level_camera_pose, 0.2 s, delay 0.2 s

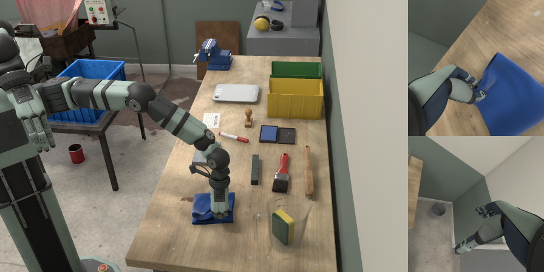R -396 488 744, 0 100 0, 55 0 -83, 81, tips 13 -10 103, 18 89 104, 3 90 105, -11 90 102. L -22 943 928, 3 91 42, 5 -42 91, 4, tips 13 -27 105, 13 -51 106, 6 -37 62, -8 -34 56. Camera 980, -4 57 82, 100 7 0
R401622436500600500555500417081t500500500i500500500m500500500r500500500 L495736482503591542505458591004t500500500i500500500m500500500r500500500

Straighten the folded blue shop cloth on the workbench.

L495737482503591542505458591000t500492499i501510499
